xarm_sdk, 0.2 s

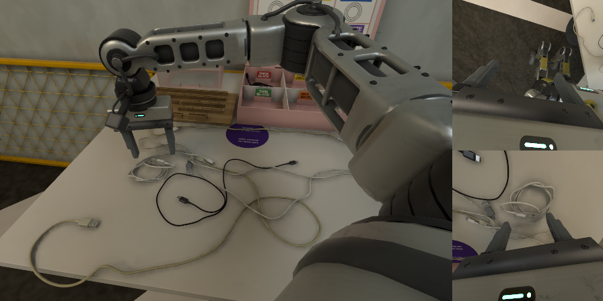R 486 -161 40, 0 0 -100, 52 85 0, 70. L 234 330 412, 0 0 -100, 0 -100 0, 110. Base. Head -40 42. Camera 104 -54 364, 57 -48 -67, -64 -77 0
right.set_servo_cartesian([486.1, -160.6, 39.7, 179.8, -0.1, 148.4])
right.set_gripper_position(538)
left.set_servo_cartesian([233.6, 329.7, 412.1, 179.9, -0.1, 0.1])
left.set_gripper_position(850)
base.move(0.0, 0.0, 0.0)
head.move(-39.9, 42.0)

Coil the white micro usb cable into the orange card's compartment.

right.set_servo_cartesian([485.7, -164.2, 39.7, 179.8, -0.1, 121.4])
left.set_servo_cartesian([233.5, 329.8, 412.1, 179.9, -0.1, 0.1])
